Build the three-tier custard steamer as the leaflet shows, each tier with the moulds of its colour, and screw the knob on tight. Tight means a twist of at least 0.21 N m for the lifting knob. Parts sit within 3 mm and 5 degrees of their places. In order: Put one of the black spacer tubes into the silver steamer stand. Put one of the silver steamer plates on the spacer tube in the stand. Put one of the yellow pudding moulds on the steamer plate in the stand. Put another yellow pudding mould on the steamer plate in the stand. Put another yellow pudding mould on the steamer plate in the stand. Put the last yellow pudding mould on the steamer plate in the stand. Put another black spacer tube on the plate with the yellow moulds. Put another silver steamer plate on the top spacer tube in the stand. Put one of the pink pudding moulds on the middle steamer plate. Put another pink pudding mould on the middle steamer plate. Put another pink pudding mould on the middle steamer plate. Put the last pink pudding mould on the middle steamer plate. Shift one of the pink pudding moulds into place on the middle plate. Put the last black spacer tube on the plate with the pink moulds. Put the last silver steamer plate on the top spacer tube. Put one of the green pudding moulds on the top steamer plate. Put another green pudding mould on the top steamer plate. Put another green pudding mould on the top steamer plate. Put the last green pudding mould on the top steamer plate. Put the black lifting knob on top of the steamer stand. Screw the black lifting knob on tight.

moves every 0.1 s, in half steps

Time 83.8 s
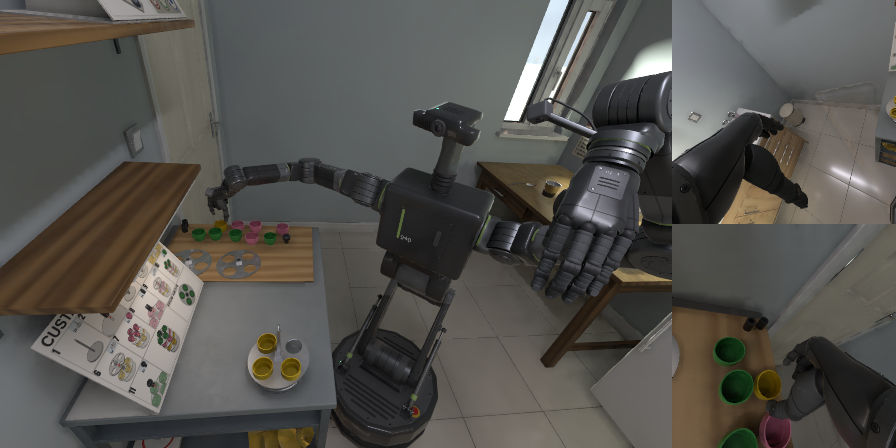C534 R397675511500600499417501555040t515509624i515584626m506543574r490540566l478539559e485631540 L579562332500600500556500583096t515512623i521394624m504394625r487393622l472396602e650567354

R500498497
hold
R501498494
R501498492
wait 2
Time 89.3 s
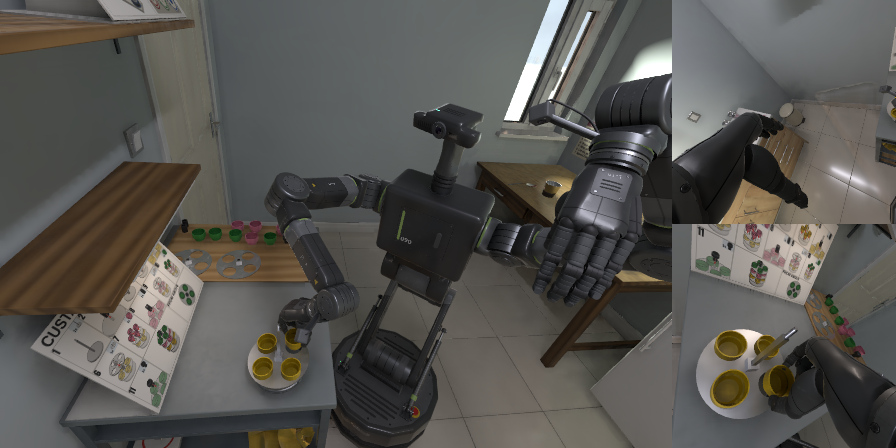C534 R488673375500600500416500554028t515516624i515574626m506545563r490543556l478542551e476598426 L579563331500600500556500583096t515512623i521394624m504394625r487393622l472396602e650567354

hold
hold
hold
hold
R498498504
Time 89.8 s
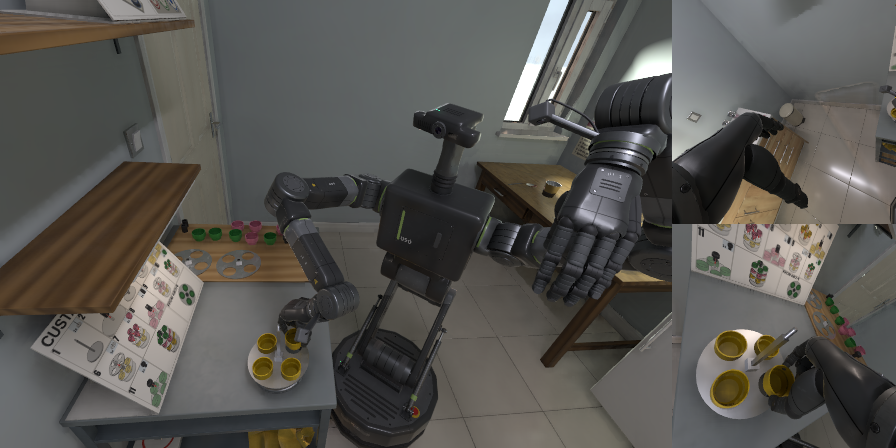C534 R488673375500600500416500554028t515516624i515574626m506545563r490543556l478542551e476598426 L579563331500600500556500583096t515512623i521394624m504394625r487393622l472396602e650567354

R498498507
hold
hold
hold
R500506503
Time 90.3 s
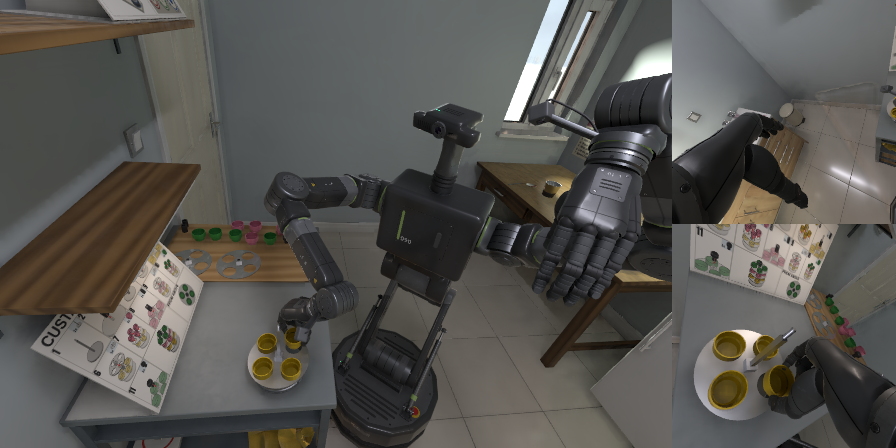C534 R487673375500600500416500554028t515516624i515574626m506545563r490543556l478542551e476598426 L579563331500600500556500583096t515512623i521394624m504394625r487393622l472396602e650567354

R498514501
R498524501
R500528503
R500522503
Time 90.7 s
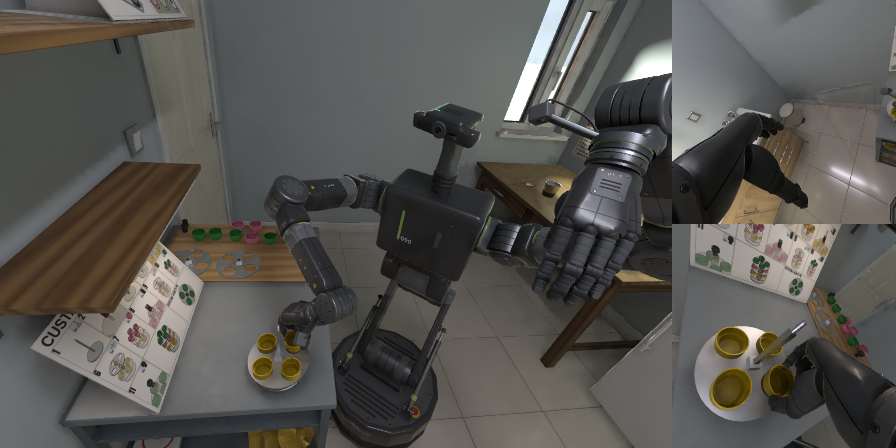C534 R487677375500600500416500554028t515516624i515574626m506545563r490543556l478542551e476600425 L579563331500600500556500583096t515512623i521394624m504394625r487393622l472396602e650567354

R500514503t501508499i501492499
R500506503t500503500i500497500
Rt500499500i500501500
Rt500498500i500501500
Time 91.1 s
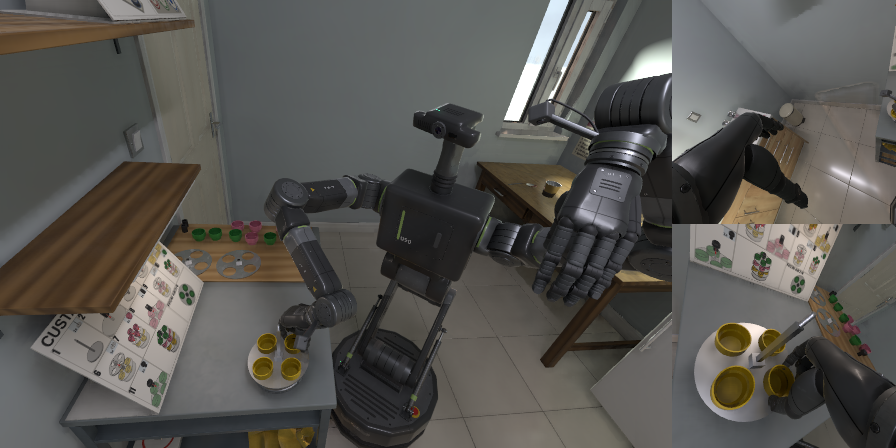C534 R487679375500600500416500554029t515515625i515575626m506545563r490543556l478542551e476601425 L579563331500600500556500583096t515512623i521394624m504394625r487393622l472396602e650567354

Rt500498500i500502500
Rt500498500i500502500
Rt500495500i500507500m500500502r500499501l500499501
Rt500495500i500508500m500499506r501497503
